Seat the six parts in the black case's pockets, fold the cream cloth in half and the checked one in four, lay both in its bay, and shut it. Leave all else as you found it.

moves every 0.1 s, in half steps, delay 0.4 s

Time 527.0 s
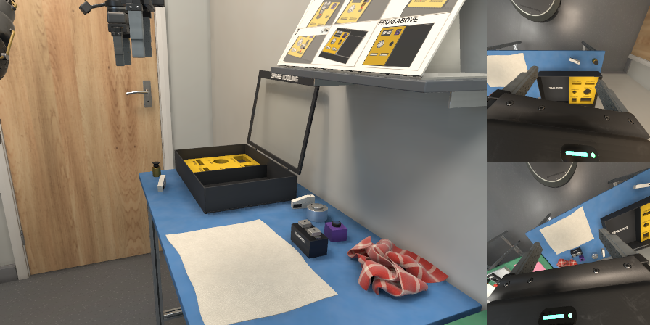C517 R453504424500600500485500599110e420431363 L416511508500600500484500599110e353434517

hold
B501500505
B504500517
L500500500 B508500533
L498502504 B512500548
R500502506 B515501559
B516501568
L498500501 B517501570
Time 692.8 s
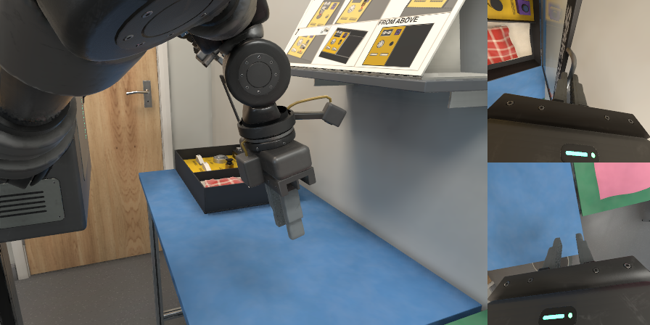C517 R517559360524597510537500407028e488487294 L493518539573568503566429526008e391487564

L419586461484500535500e484518509
L424592464484500535500e493526512
L433594467485502533500e502528512
L441596470485502533500e506530513
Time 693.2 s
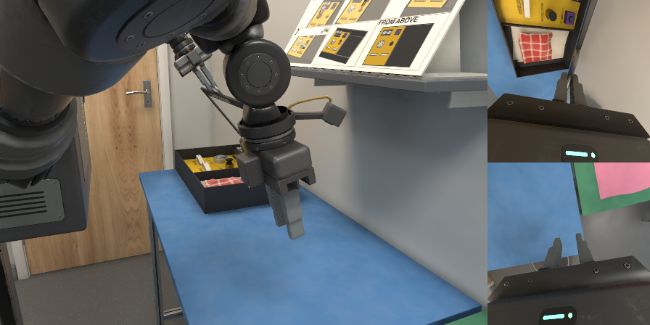C517 R517559360524597510537500407028e488487294 L474531532556583496579448532008e384488564

L448598473488502530500e513530511
L455598478488502530500e520530510
L464594482488502530500e529528509
L472590484489502528500e534528507
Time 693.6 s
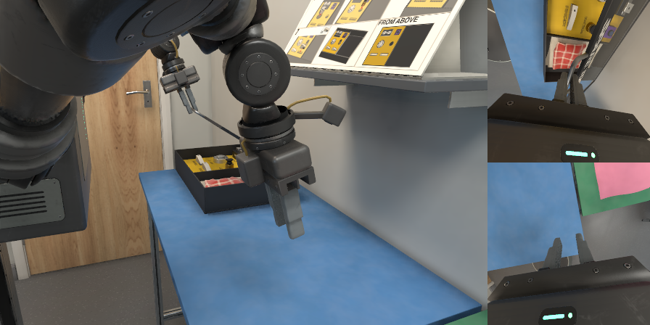C517 R517559360524597510537500407028e488487294 L459549526537592487588470536008e382492566

L479580487490502524500e535526505
L485570490492502520500e535524503
L490558492493502517500e533520502
L492548493495502513500e530522501
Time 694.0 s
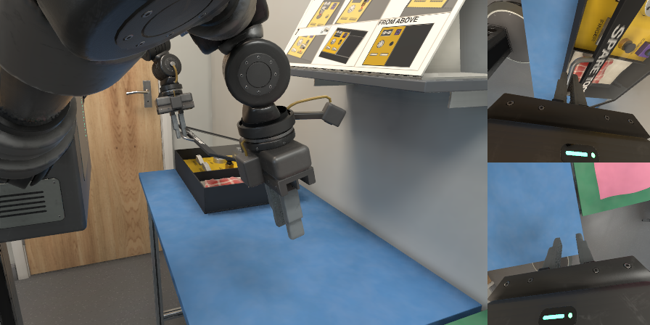C517 R517559360524597510537500407028e488487294 L451568522519596480592490538008e385499568

L494538493496502511500
L496530494496502509500
L498522495497502507500
L498516495498502506500
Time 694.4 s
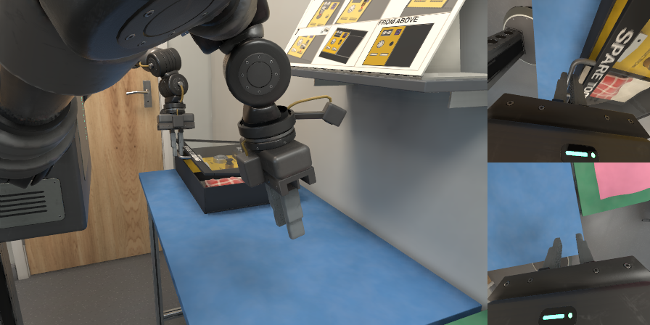C517 R517559360524597510537500407028e488487294 L448582521506597475592504538008e391504569

L498512495498502506500
L498510495
L498508495499502504500
L498506495
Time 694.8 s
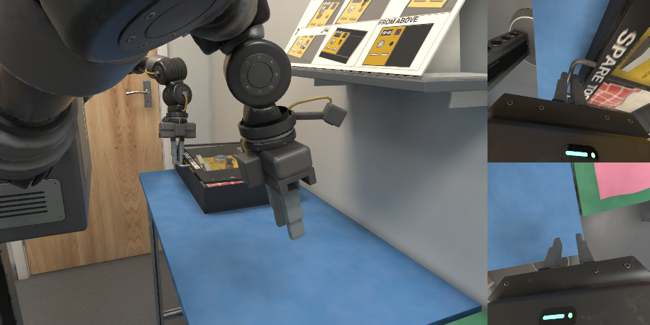C517 R517559360524597510537500407028e488487294 L447588521501596473592510538008e394507570

L498504495497502503500
L498504495
L498506495
L498510493499502502516
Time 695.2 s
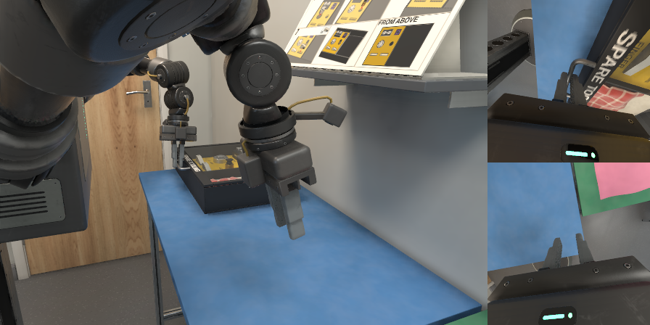C517 R517560360524597510537500407028e488487294 L447590521499596472592512538008e396508570

hold
hold
hold
hold
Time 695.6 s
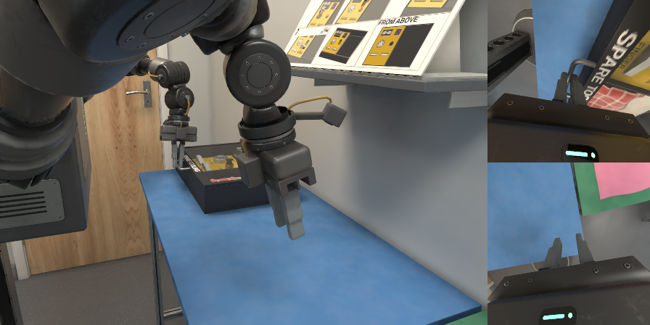C517 R517559360524597510537500407028e488487294 L447590521498596471592513538008e396508570

hold
L499496502
L500482506
L500464511
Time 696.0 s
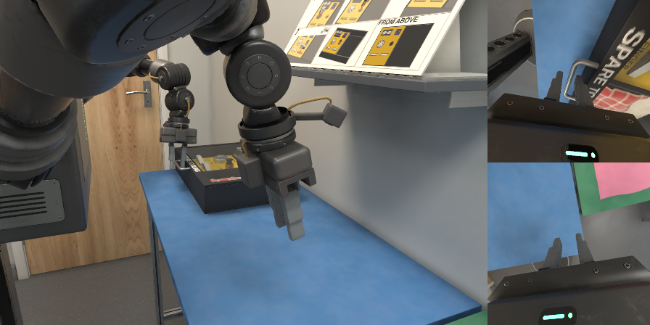C517 R517560360524597510537500407028e488487294 L447592520497596471592514537024e397509570

L497442512
L494428510
L487420506
L482416502e470454490
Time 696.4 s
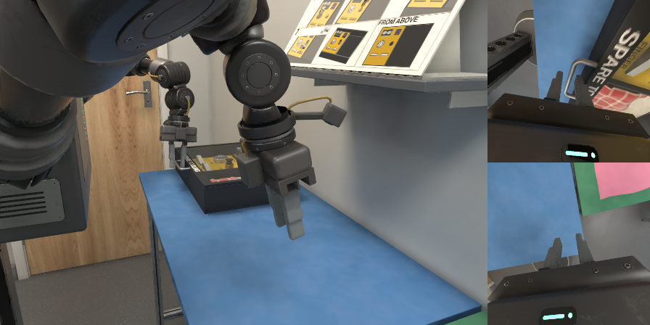C517 R517560360524597510537500407028e488487294 L447589521497596471592514537024e397508570

L478416500e467444487
L478416500e468442483
L481428499499500502500e472452485
L486444499e480464486
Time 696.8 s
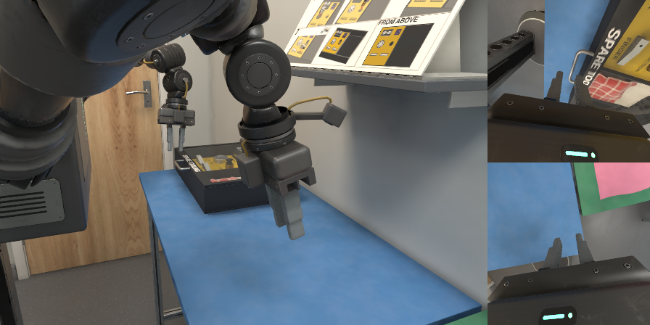C517 R517560360524597510537500407028e488487294 L445575523498596471592513537024e392503569

L492468499
hold
hold
L500500500
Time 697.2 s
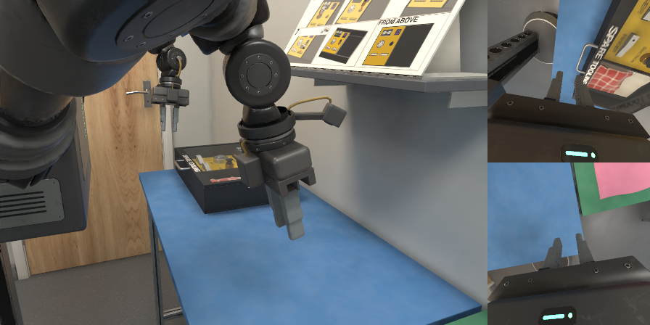C517 R517560360524597510537500407028e488487294 L441560523498596471592514537024e385493566

hold
hold
hold
hold
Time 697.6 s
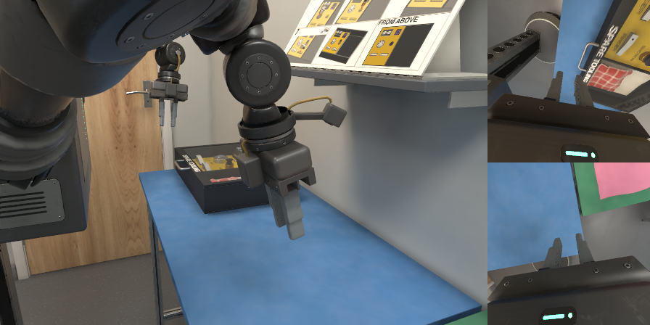C517 R517560360524597510537500407028e488487294 L441557523497596471592514537024e384490565

hold
hold
hold
hold
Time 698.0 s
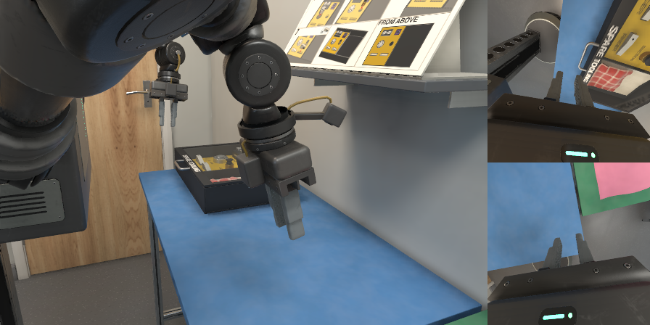C517 R517559360524597510537500407028e488487294 L440557522497596471592514537024e384490565

hold
hold
hold
hold
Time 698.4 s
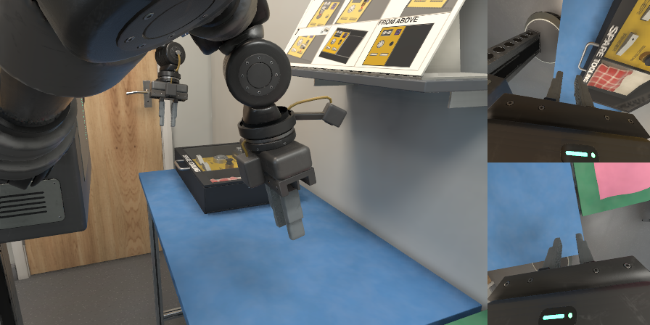C517 R517560360524597510537500407028e488487294 L440557522497596471592514537024e384490565

done
